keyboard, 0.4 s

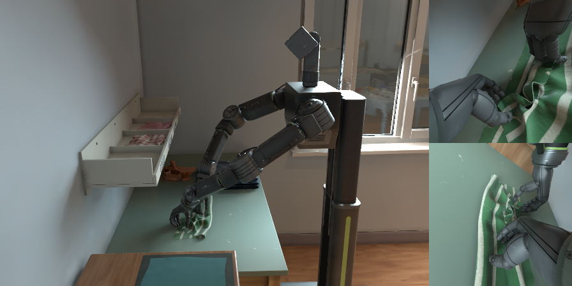R -71 849 1598, 13 97 19, -56 23 -79, 29, tips 13 18 104, 18 60 105, 4 61 105, -10 61 102, -23 63 92. L -160 848 1470, 4 100 -3, 82 -5 -57, 32, tips 12 -17 104, 18 -62 106, 3 -61 105, -10 -62 102, -23 -64 91. Base. Camera 867, -1 31 95, 100 2 0

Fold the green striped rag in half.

R> middle -1 0 0 L> d2 f3 w2 x1
